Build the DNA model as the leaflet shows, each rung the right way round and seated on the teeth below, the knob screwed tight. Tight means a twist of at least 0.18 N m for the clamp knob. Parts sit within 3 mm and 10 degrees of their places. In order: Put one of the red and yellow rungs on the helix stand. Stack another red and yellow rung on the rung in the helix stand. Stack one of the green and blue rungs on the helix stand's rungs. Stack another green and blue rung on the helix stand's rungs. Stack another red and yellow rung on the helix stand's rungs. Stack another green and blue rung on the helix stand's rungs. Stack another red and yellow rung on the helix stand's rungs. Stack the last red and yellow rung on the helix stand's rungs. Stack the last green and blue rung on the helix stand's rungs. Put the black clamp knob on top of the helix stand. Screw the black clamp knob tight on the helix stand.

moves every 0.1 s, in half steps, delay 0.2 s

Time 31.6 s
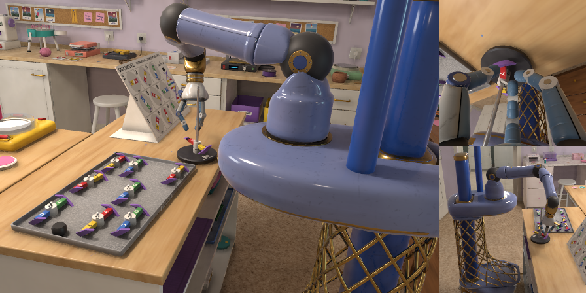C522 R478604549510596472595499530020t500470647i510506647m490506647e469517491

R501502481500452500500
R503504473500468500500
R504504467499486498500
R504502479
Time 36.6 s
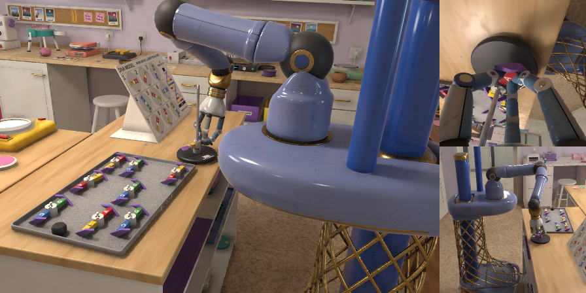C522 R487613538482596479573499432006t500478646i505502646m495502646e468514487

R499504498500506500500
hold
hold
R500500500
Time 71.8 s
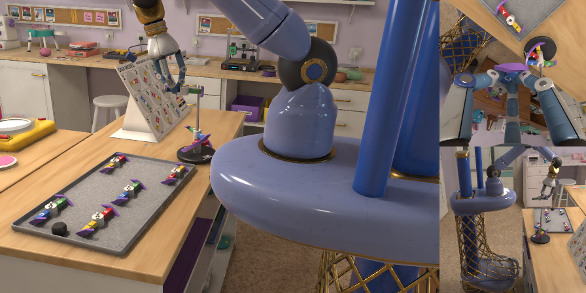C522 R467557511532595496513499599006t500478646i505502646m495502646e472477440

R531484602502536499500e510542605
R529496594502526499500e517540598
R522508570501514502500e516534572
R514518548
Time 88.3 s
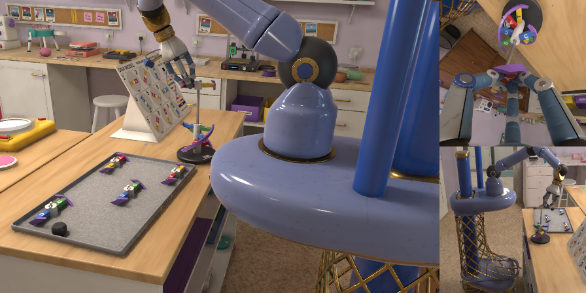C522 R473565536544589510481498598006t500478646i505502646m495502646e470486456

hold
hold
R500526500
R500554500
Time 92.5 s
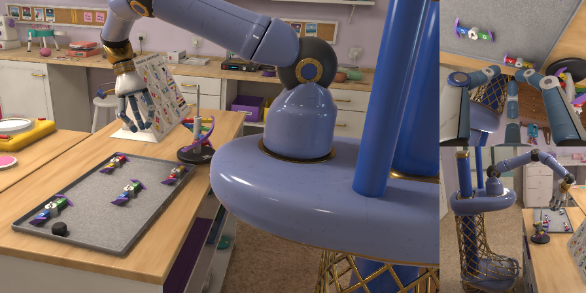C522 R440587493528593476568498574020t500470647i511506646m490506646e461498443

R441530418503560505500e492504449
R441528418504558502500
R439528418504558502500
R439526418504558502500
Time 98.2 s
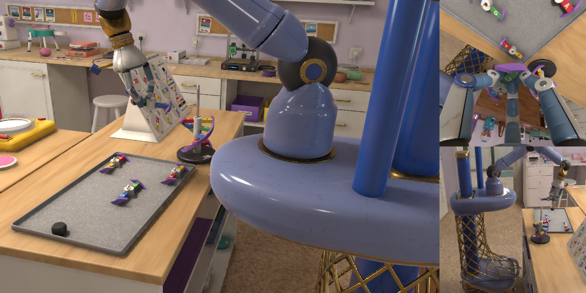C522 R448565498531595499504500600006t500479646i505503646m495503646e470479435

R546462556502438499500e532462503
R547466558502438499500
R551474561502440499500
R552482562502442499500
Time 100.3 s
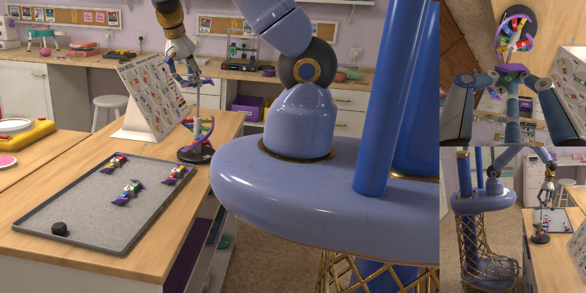C522 R474562532524594525429499571006t500479646i505503646m495503646e483467447

R502512499499502498500
hold
R500502500500500500500
hold
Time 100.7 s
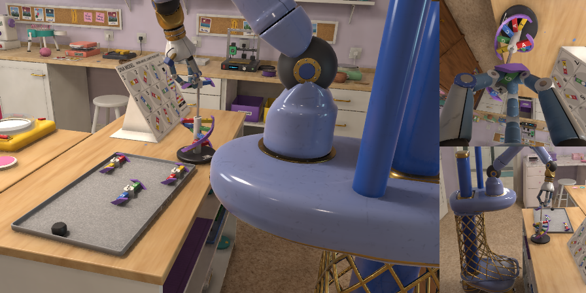C522 R474563532525594525430500571006t500479646i505503646m495503646e482468447

hold
R499500498499500503500
R499502498498500504500
R499512498
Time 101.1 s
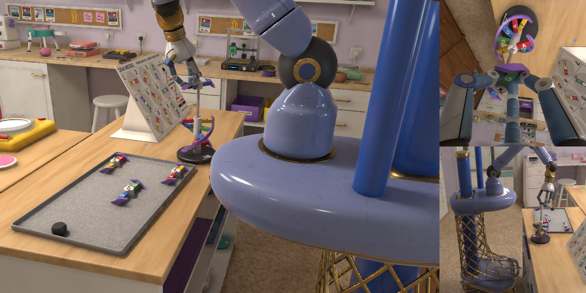C522 R474563532524594525430499571006t500479646i505503646m495503646e482468447

R497522499
R499516498
hold
R499500498
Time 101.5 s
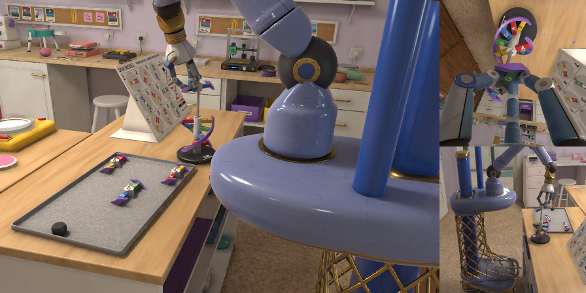C522 R474566532523594524430499571006t500479646i505503646m495503646e482469449

hold
R499504498
R500520500
R500540500
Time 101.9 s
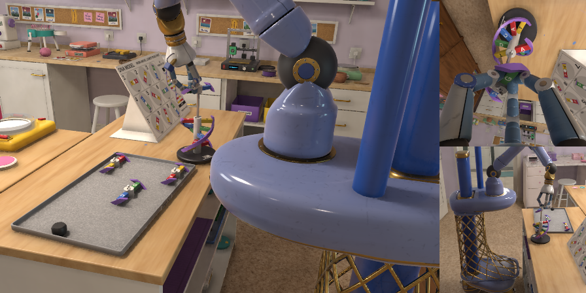C522 R474567532523594524430499571006t500479646i505503646m495503646e482469449

R500560500500502500500e474532511
R502572499500504500500
R502560499
R502542499
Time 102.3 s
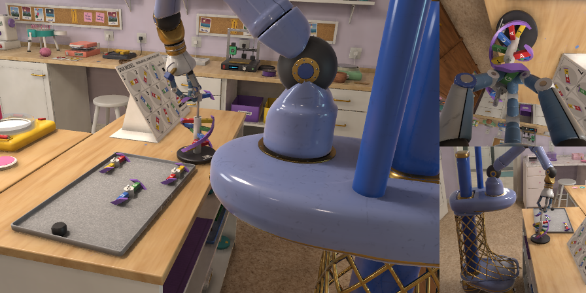C522 R474577532524594524430499572006t500479646i505503646m495503646e477475452

R502528499
R500518500
R500510500500502500500
R500506500502504499500
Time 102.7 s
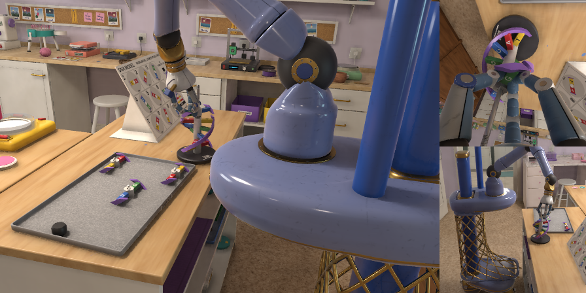C522 R474586532524594524431499572006t500479646i505503646m495503646e475479454

hold
hold
R500500500
hold
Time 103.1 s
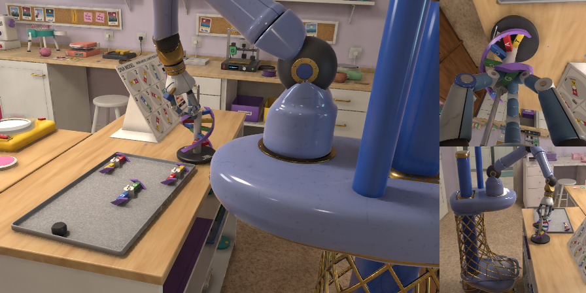C522 R474587532525594524432499573005t500479645i505503646m495503646e474480453

Rt500503497i490494492m511494492
Rt500489499i505503501m495503501
Rt500490498i505503501
Rt500489498
Rt500495501
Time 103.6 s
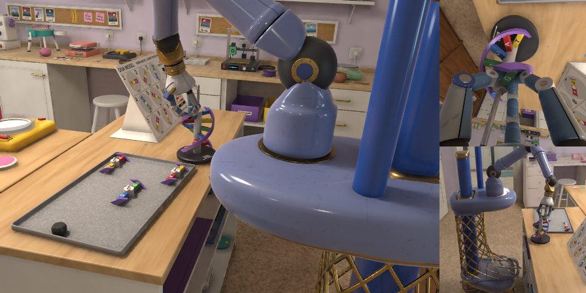C522 R474587532525594524432499573011t500474645i507503646m494503646e474480454

Rt500500502
Rt500503503
hold
Rt500502501
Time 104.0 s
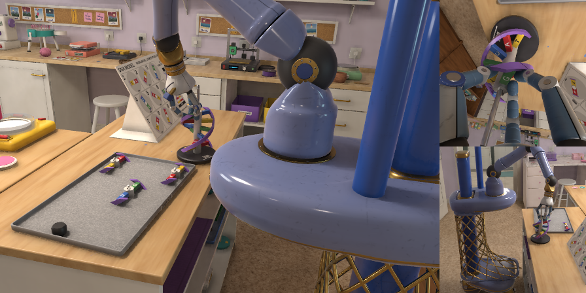C522 R474587532525594524432499573021t500467645i510506647m490506647e474480454

hold
hold
R501476497
R499454491
R495456459498498501500
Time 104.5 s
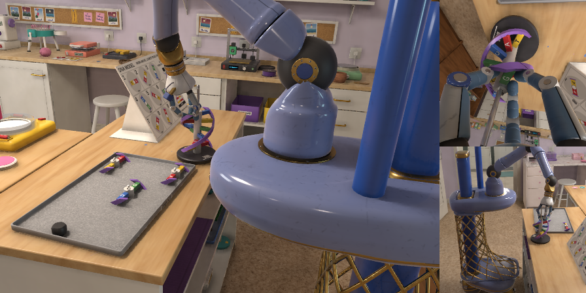C522 R474587532525594524432499573019t500470647i510506647m490506647e474479453

R488470424498492501500
R483500406498482501500
R482532404497474499500
R480556412496470500500
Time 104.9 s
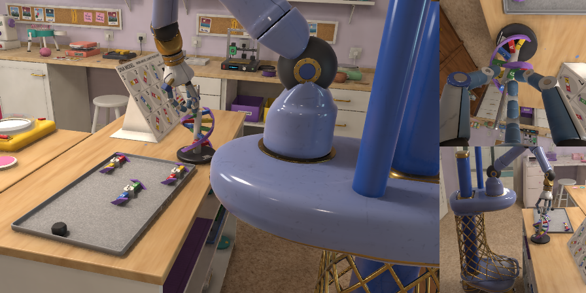C522 R472579520522594525429498570019t500470647i510506647m490506647e479470442

R477566421497468502500
R478570425497468502500
R478572430496468500500
R480576438497470502500
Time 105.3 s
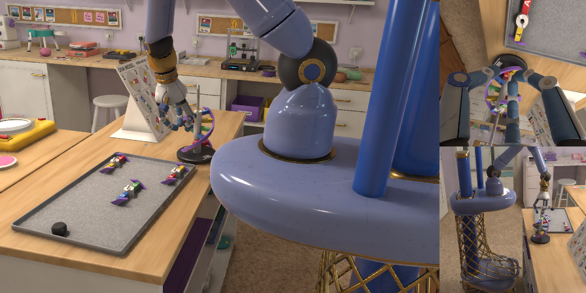C522 R467594500515595528413499549019t500470647i510506647m490506647e477471435

R482578448497474502500
R489568469497486502500
R495548491
R500526500
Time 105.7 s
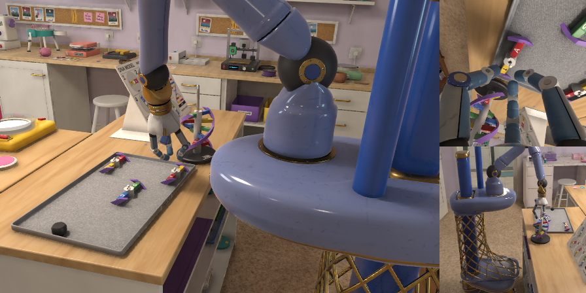C522 R463609489510596528405500533019t500470647i510506647m490506647e470478436

hold
hold
hold
R500516500500498500500
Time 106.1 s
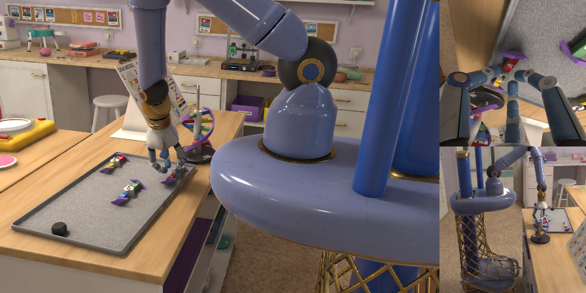C522 R463614489509596527405499532019t500470647i510506647m490506647e469481437

R501532502
R499532503
R501526502
R501514502
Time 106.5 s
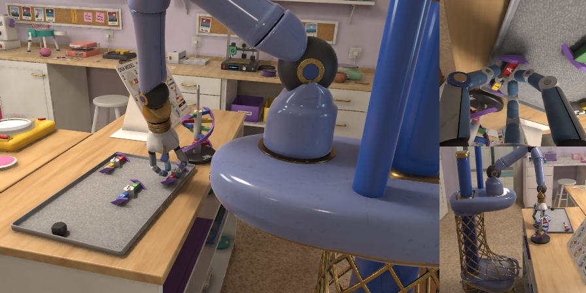C522 R463618489509596527405500532019t500470647i510506647m490506647e467485439

hold
R500500500
hold
Rt500503500i498499500m503498500
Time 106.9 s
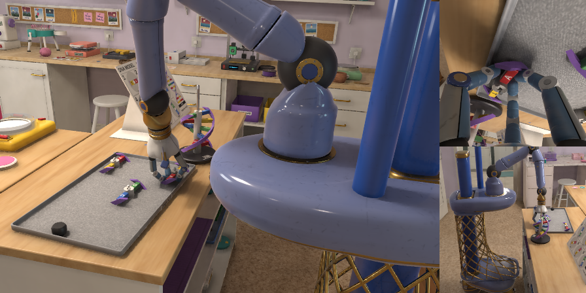C522 R463621489508596527405499532019t500470647i510505646m490506647e466486440

Rt500505500i496498500m505497500
Rt500505500
Rt500505500i496498500m505497499
Rt500505500i496498500
Rt500501500i498499500m502499499
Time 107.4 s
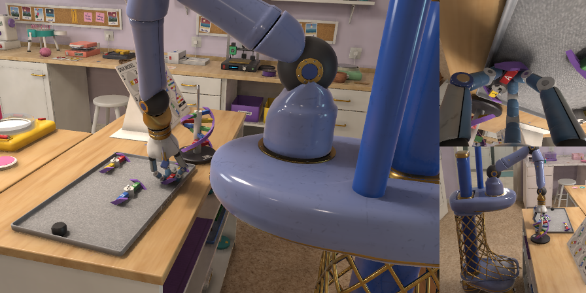C522 R463621489508596527405499532012t500475647i507504647m493504647e466486440

R500496500t500509496i488493492m513493492
R501482502t500517492i479488483m523487483
R501464502t500524488i472484475m530483474
R500450500t500520490i475486479m526485478
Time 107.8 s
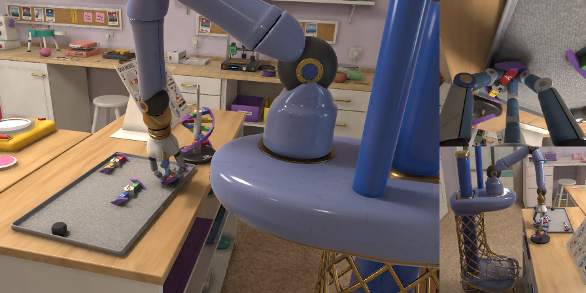C522 R463620489509596527405499532008t500477646i506503647m494503647e467485440

R499446498t500516493i480489485m522488484
R500468500t500518491i478488482m524487481
R498490501t500520490i475486480m527486478
Rt500519491i476487482m525486480
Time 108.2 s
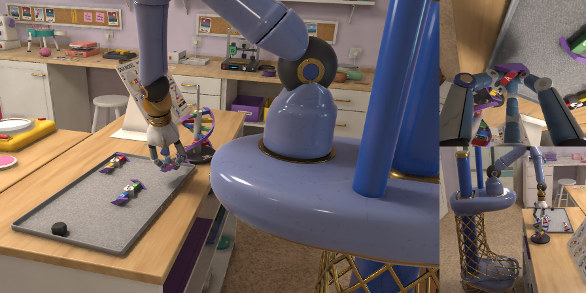C522 R463610489508596527405499532006t500478646i505502646m495502647e471477437

R500500500t500516493i480489485m522488484
R501496502
R504478511500506500500
R509460523500516500500
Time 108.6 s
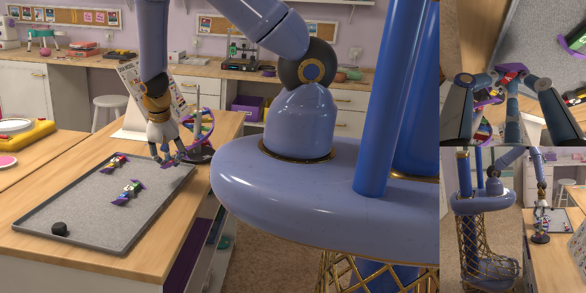C522 R463609489508596527405499532006t500478646i505502646m495502647e472477436

R510448529502536499500e507488480
R508446530502554499500t500517492i479488483m523487482
R506450527502562499500t500519491i476487481m526486480
R509456527501562497500t500521489i474486478m528485476
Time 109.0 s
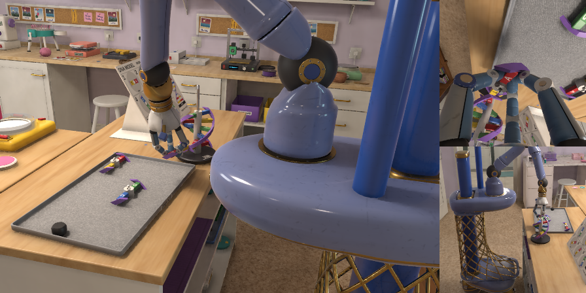C522 R465598495515596525417499555006t500478646i505502646m495502647e474474434

R509454527501562497500t500522489i473485477m529484475
R509454527501562497500
R509454527501564497500
R511456526501562497500
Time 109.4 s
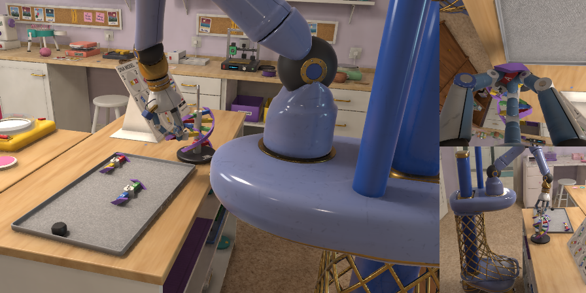C522 R467589500525595516446499584006t500478646i505502646m495502647e472475433

R511456526501562497500
R512456528501562497500
R512454528501562497500e495514528
R513452527499562498500e497512532
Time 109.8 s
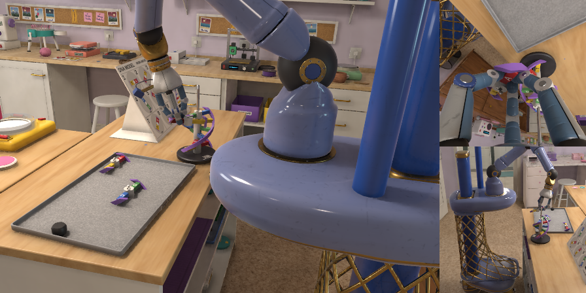C522 R469579505531595503492499600006t500478646i505502646m495502647e471478438

R512452528500562500500e500510537
R511454531499562498500
R511458531499562498500
R512462532499562498500
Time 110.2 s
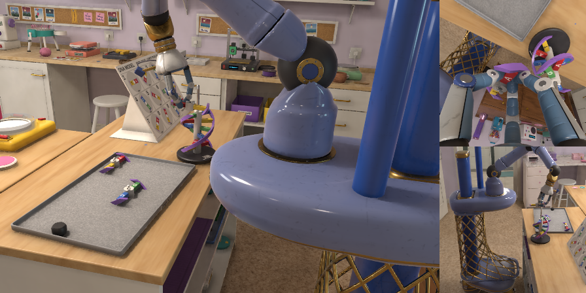C522 R472569510530595488539499592006t500478646i505502646m495502647e471480446

R517464537499562498500
R520466539497562499500
R521472541498560501500
R520476544500562500500
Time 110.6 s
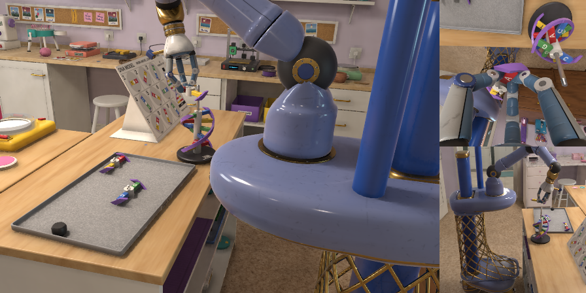C522 R474560517522594475577499563006t500478646i505502646m495502647e474482458

R520480546500562500500
R522484550498562501500e521520557
R525490555498558501500
R527496558498550501500
